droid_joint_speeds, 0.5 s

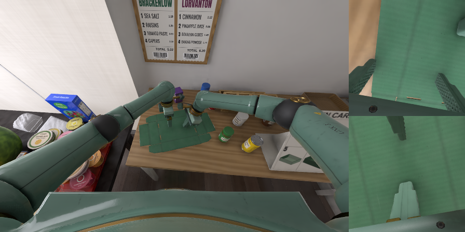R joints 72 24 -98 77 107 -65 -35, 471 -63 16, -7 34 -94, 98 22 0, 0. L joints 57 2 -60 56 80 -109 2, 518 37 25, -3 -1 -100, -98 -22 3, 100. Torso joints 382. Base. Head 0 54. Camera 121 0 589, 58 0 -81, 0 -100 0

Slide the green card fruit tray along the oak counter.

[0.03, 0.00, -0.04, 0.02, 0.02, 0.02, 0.00, 1.00, -0.19, 0.16, -0.09, 0.59, 0.02, -0.20, 0.45, 0.36, 0.002, 0.000, 0.000, 0.000, 0.00, 0.00]
